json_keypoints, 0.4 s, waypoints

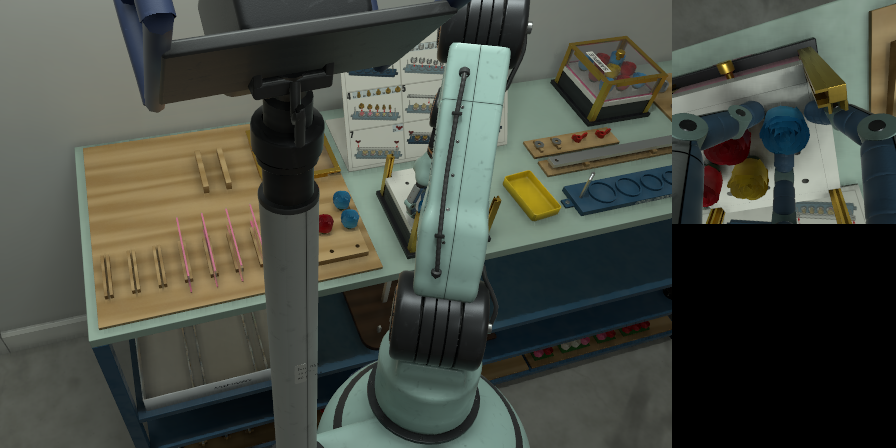R 350 -203 97, 0 0 -100, 72 69 0, 38, tips 0 -27 147, 24 13 147, -23 14 147. Base. Camera -389 317 1030, 60 -26 -75, -32 -94 7
{"arm": {"points": [349.7, -203.9, 216.9, 328.8, -223.6, 96.8, 370.7, -183.3, 97.0], "thumb": [0.0, -26.7, 146.7], "index": [23.9, 13.5, 146.6], "middle": [-23.4, 13.7, 146.9]}, "base": [0.0, 0.0, 0.000]}

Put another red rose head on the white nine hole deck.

{"arm": {"points": [350.6, -203.4, 224.9, 333.1, -219.8, 104.9, 368.1, -186.1, 105.0], "thumb": [0.0, -22.2, 146.7], "index": [19.0, 11.5, 146.6], "middle": [-19.1, 11.2, 146.9]}, "base": [0.0, -0.1, 0.000]}
